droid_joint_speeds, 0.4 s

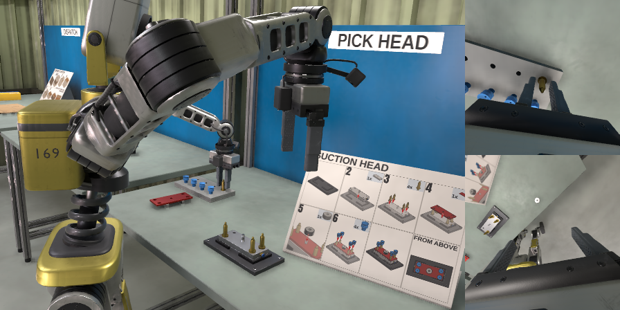R joints 147 55 -123 104 -58 99 -138, 381 -280 376, 0 0 -100, 0 -100 0, 110. L joints 78 78 -101 85 -90 67 -136, 393 494 42, -1 0 -100, 60 -80 0, 28. Torso joints 481. Base. Camera 133 -929 563, 19 94 -27, 98 -19 3

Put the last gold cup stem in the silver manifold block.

[0.00, 0.00, 0.00, 0.00, 0.00, 0.00, 0.00, 0.00, -0.01, -0.01, 0.00, -0.01, 0.00, -0.01, 0.00, 1.00, 0.000, 0.000, 0.000, 0.000]
